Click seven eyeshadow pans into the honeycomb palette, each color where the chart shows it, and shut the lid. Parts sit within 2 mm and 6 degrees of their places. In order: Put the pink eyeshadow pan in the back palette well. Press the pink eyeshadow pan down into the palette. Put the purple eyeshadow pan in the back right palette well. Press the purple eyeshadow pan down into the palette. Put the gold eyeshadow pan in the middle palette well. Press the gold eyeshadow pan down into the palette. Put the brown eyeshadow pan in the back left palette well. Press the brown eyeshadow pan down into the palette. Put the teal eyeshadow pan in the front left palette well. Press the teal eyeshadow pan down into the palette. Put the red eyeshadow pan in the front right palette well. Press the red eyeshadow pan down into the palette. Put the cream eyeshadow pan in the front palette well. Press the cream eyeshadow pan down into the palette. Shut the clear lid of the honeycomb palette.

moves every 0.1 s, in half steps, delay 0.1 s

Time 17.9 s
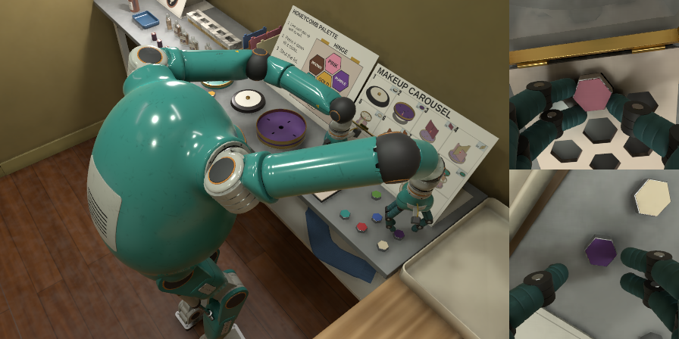C547 R601751427498600499402498519042t500470645i512529646m488529646e562645388 L561755487501600503543502410020t500519644i512477647m488486644e503691532

Lt500508501i500495500m500491501
Lt500509501m500491502
Lt500509502i500498500m500493502
Lt500507501i500501500m500495501
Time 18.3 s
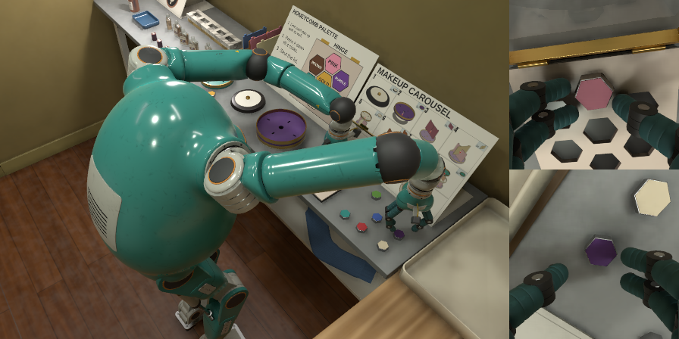C547 R601751427498600499402498519042t500470645i512529646m488529646e562645388 L561755487501600503543502410033t500526645i512473647m488477646e503691532

L500498500t500506501i500501500
L500494500
L500488500t500499500
L500484500t500496500
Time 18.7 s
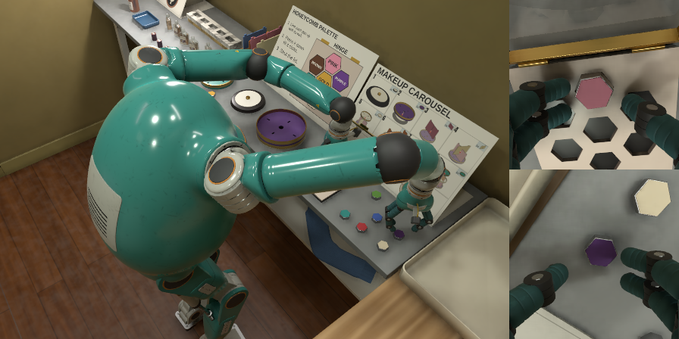C547 R601751427498600499402498519042t500470645i512529646m488529646e562645388 L561754487501600503543502410041t500532646i512473647m488474646e503691532

L498482506501500503500
L498482514505500504500
L495488523507500504500
L491498529509500505500
